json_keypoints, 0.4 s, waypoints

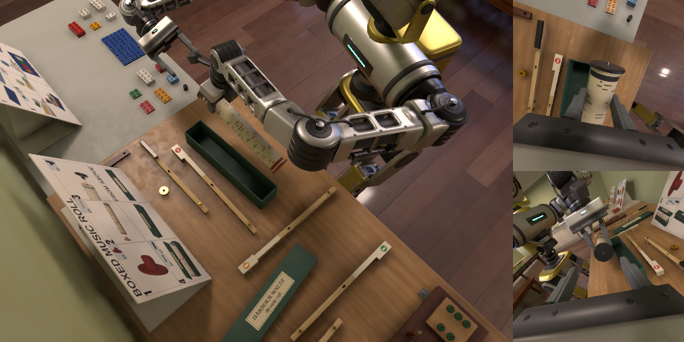R 453 -276 985, -35 91 -20, 92 30 -25, 76. L 410 -135 950, 7 -19 -98, -93 -36 0, 42. Base. Camera 622 478 1805, -22 -40 -89, -90 43 3
{"right": {"points": [495.2, -385.4, 1009.3, 409.0, -289.9, 997.1, 497.6, -261.4, 972.7]}, "left": {"points": [402.1, -111.9, 1067.4, 381.4, -145.7, 949.9, 439.6, -123.6, 949.8]}, "base": [0.0, 0.0, 0.000]}

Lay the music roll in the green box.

{"right": {"points": [495.3, -385.4, 1009.1, 408.8, -290.0, 997.1, 497.4, -261.5, 972.4]}, "left": {"points": [448.9, -96.3, 1053.2, 431.7, -124.1, 934.8, 480.5, -105.7, 934.9]}, "base": [-0.1, 0.0, 0.000]}
